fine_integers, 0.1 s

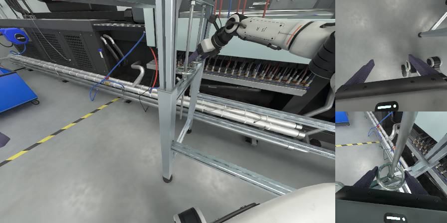R 742 -394 802, 72 18 -68, 25 -97 1, 95. L 416 348 788, 0 0 -100, 0 -100 0, 128. Camera 150 -28 1000, 72 -25 -65, -33 -94 0
74242,-39383,80180,-27688,-3602,-12207,9539,41574,34817,78829,31411,11,6,12800

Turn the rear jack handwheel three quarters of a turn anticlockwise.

74223,-39130,80078,-26687,-5695,-11778,8533,41585,34822,78823,31419,12,7,12800
